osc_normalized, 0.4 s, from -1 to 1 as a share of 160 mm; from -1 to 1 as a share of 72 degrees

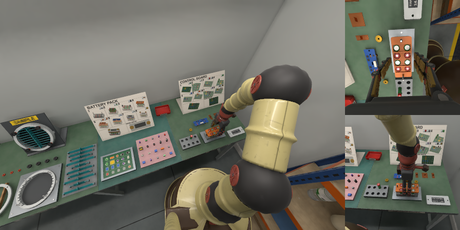R 463 -156 93, 0 0 -100, -96 -27 0, 72. Base. Camera 48 186 941, 55 -3 -83, -5 -100 0

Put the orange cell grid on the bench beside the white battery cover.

[-0.004, -0.005, -0.011, 0.001, 0.002, 0.007, 0.27, 0.000, 0.000, 0.000]
